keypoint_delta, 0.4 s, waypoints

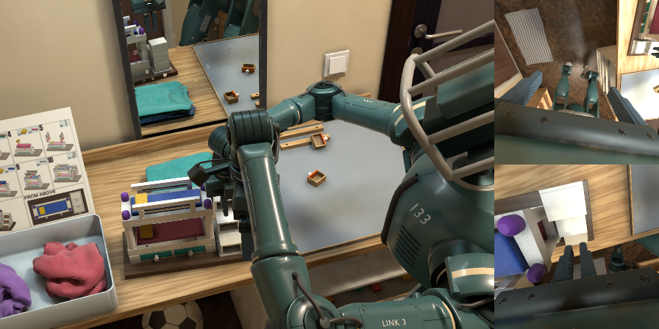R -56 1056 1060, 1 100 1, 97 -2 23, 12. L -3 771 729, 0 100 0, 9 0 100, 110. Base. Camera 1205, -1 65 76, 100 1 0

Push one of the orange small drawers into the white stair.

R538486550500502499522495530 L500500500 B500500500
